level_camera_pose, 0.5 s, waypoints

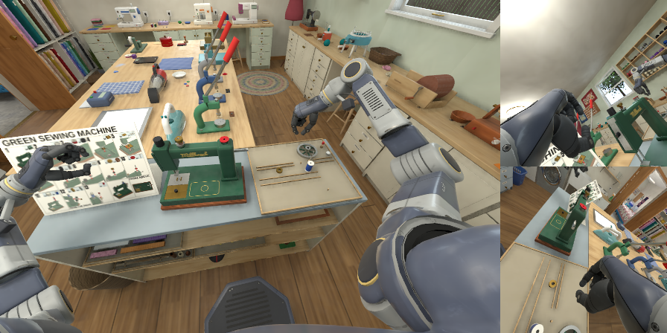R 191 404 512, 0 100 0, -99 0 15, 0, tips 15 36 122, 16 58 123, 6 43 73, -10 40 65, -21 39 59. L -451 350 322, 68 41 61, -29 91 -29, 12, tips 17 -28 106, 17 -66 108, 6 -43 74, -10 -40 66, -21 -39 59. Base. Head -11 50. Camera 624, 0 77 64, 100 0 0
R548601378500600500401500515000t500500500i500500500m500500500r500500500l500500500 L387588331568541561471591471012t500500500i500500500m500500500r500500500l500500500 B500500500 E500500

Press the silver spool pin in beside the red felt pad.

R572626386500600500401500515011t499492502i499508502r500500501 Lm500499499l500500499
